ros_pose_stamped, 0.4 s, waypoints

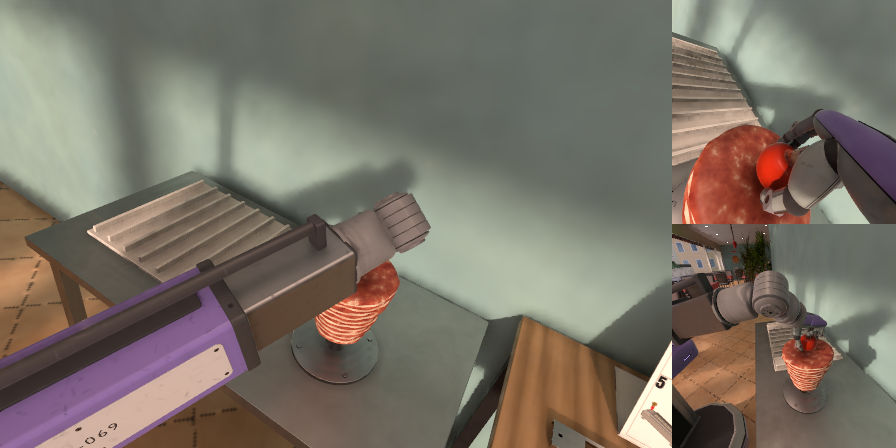R 718 50 267, 12 13 -99, 68 71 17, 56, tips 15 10 123, 24 81 123, 6 81 124, -7 29 64, -17 31 57. Base. Camera 232 -296 725, 63 54 -56, 72 -67 17
pose: {position: {x: 0.7182, y: 0.0498, z: 0.2668}, orientation: {x: 0.371, y: 0.925, z: 0.080, w: 0.030}}
gripper: {position: 0.0563}
thumb: {thumb_x: 0.0146, thumb_y: 0.0097, thumb_z: 0.1228}
index: {index_x: 0.0243, index_y: 0.0806, index_z: 0.1229}
middle: {middle_x: 0.0064, middle_y: 0.0813, middle_z: 0.1236}
ring: {ring_x: -0.0074, ring_y: 0.0286, ring_z: 0.0644}
little: {little_x: -0.0166, little_y: 0.0308, little_z: 0.0565}
base: {forward: 0.0000, left: 0.0000, turn_left: 0.000}

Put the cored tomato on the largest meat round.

pose: {position: {x: 0.7114, y: 0.0424, z: 0.3168}, orientation: {x: 0.371, y: 0.924, z: 0.084, w: 0.028}}
gripper: {position: 0.0742}
thumb: {thumb_x: 0.0145, thumb_y: 0.0018, thumb_z: 0.1219}
index: {index_x: 0.0243, index_y: 0.0912, index_z: 0.1220}
middle: {middle_x: 0.0064, middle_y: 0.0916, middle_z: 0.1226}
ring: {ring_x: -0.0084, ring_y: 0.0296, ring_z: 0.0707}
little: {little_x: -0.0177, little_y: 0.0308, little_z: 0.0646}
base: {forward: 0.0000, left: 0.0004, turn_left: 0.000}
